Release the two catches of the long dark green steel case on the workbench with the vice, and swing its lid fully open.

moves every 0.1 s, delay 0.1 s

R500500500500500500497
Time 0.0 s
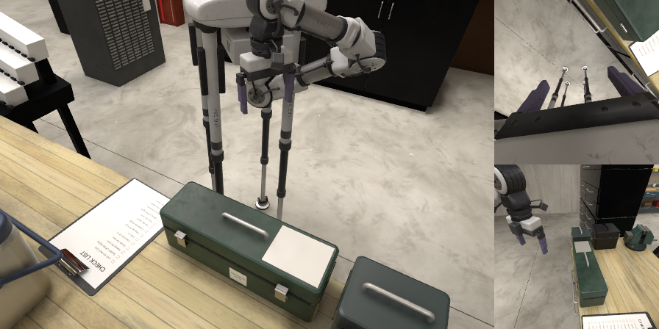C542 R513602416504600496409502458110e582585456

R498501497499501501500
R494503493497504501489
R488506486495507502500
R483508479493510504477
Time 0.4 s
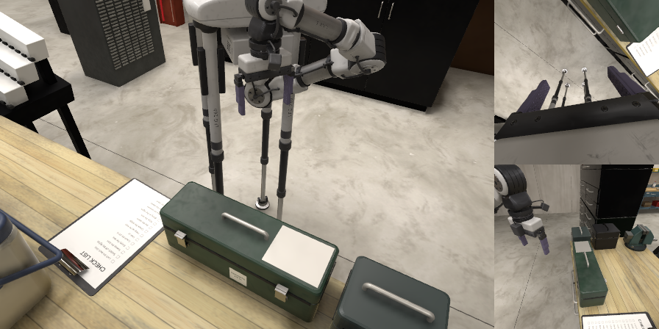C542 R511603414503600493408500462105e581585455

R478510472490513505500
R473512466487516505488
R469513463485518505500
R468514462484518505488
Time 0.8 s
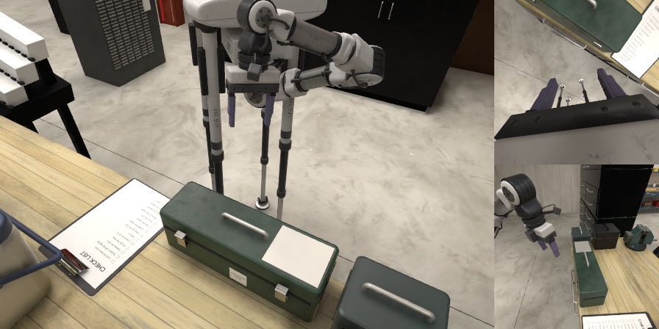C542 R500608401493597478402489483075e580590447

R468514462483518504500e494523476
R468513461482518503493
R468513461482518502500
R469513461481517501500
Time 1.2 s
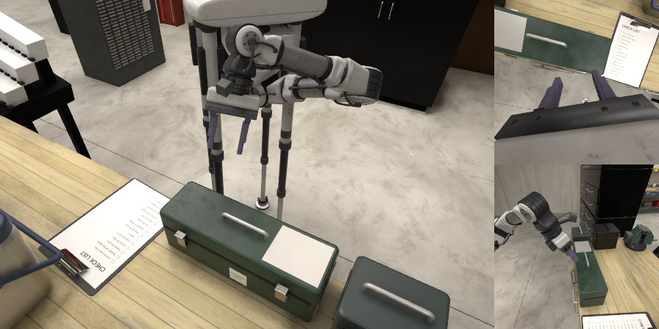C542 R485614383477587456403483517056e576601435

R469512462480516500500
R469511463480515500500
R472510467482513499500
R476509472484511499500
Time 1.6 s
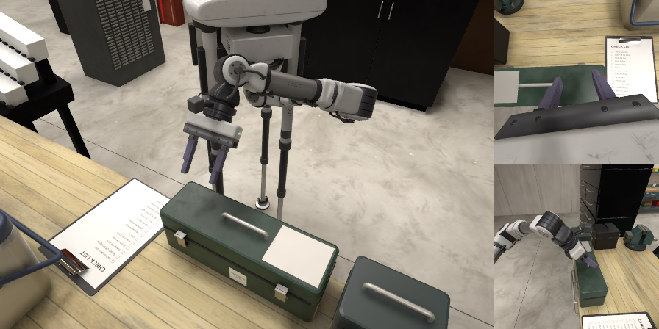C542 R471619367466573441410492542056e572608428

R482507478487508499500
R488505485491505499500
R493502491495503500500
hold
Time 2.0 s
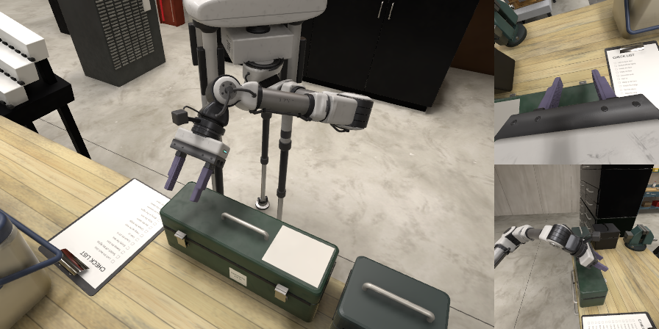C542 R465622360461565434414500551056e570612426

R500500500499500500500
hold
R500500500500500500497
R500502499502500499497
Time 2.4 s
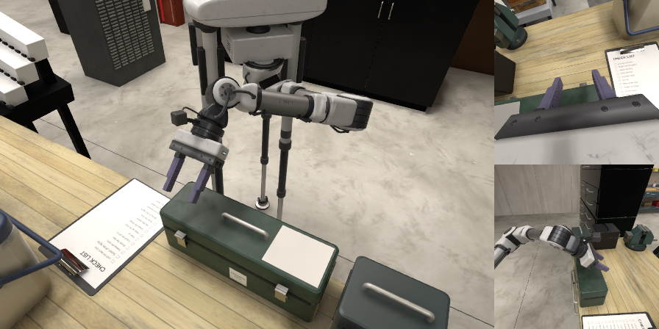C542 R465622360461564434414500551056e570612426

R499506498504500498500
R497512496508500496500
R497516494511500493496
R496520494514500492500
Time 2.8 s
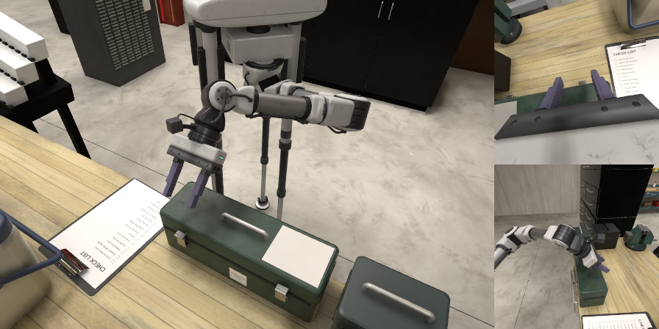C542 R464625359464571440414500551049e568611424

R496521494515500492497
R496521494515500491500
R496520494515500491500
R496521494515500491500
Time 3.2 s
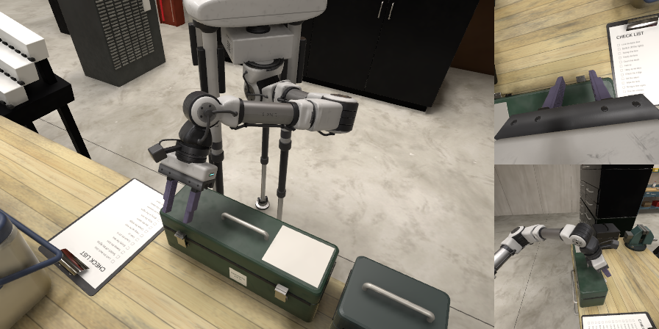C542 R462635356476589460414500551046e555608417

R497523495515500491497
R498527497514500492500
R499530499513500492500
R500529500511500493500
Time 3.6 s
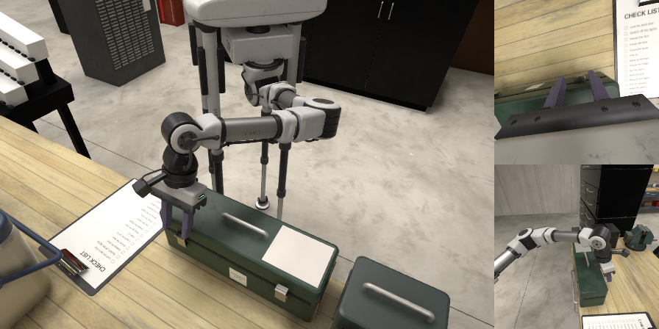C542 R462645354487597478414500551043e546609413

R500524501508500495500
R500515501505499498500
R500506500
R500501500500500500500e499504499
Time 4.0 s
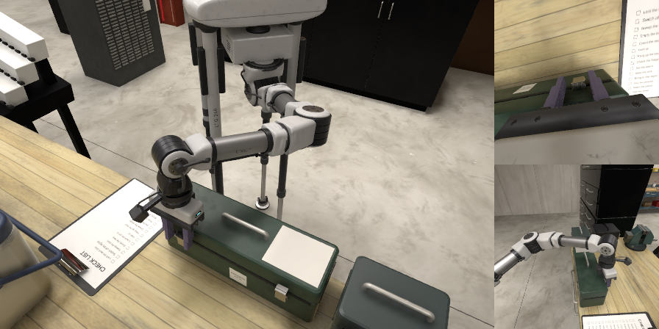C542 R462654354493599488414499550043e540612410

hold
hold
R500500500500500500475
hold
R500500500
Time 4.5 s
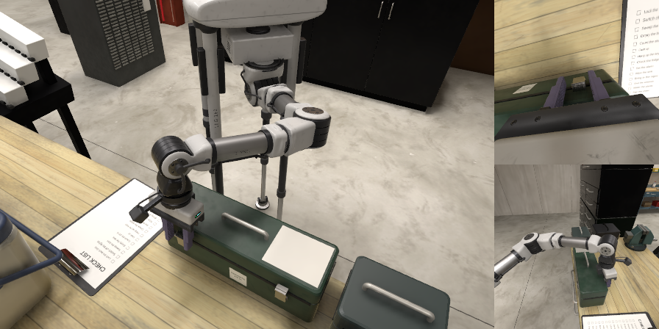C542 R462654354493599488414500551043e540613410

hold
hold
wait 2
R501501498500500500493
R499503496500500500504
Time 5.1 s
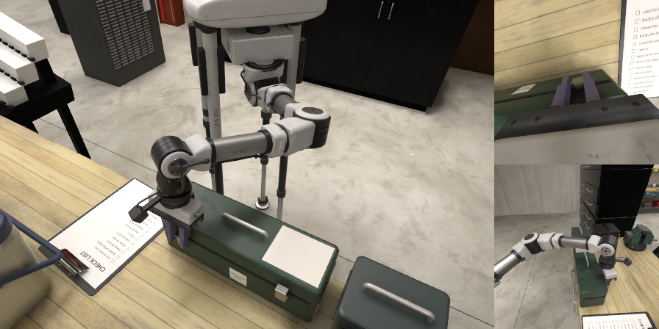C542 R461654354493599488414499551024e540613410

R497506492
R495508488
R494511486
R494513487
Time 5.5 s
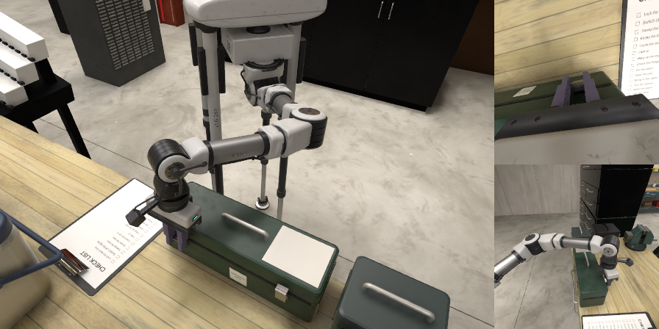C542 R460656351493599489414500551024e536614409

R496512491
R498510493
R499509495
R500507497499500499514
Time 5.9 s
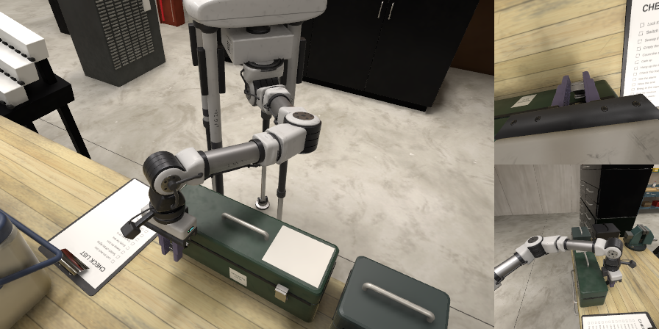C542 R458659349492599489414499551024e534616408

hold
hold
hold
hold
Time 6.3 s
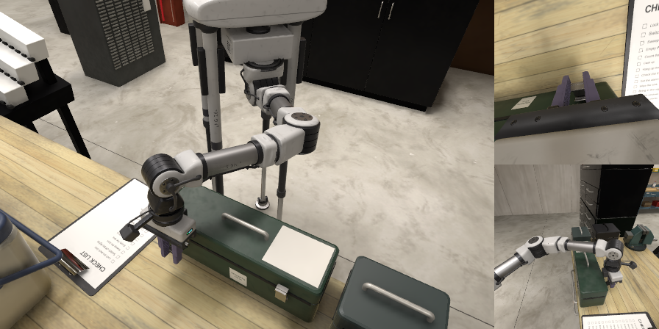C542 R458660348493599488414500550033e534616408

hold
hold
hold
R500499500
R500491500498500501500
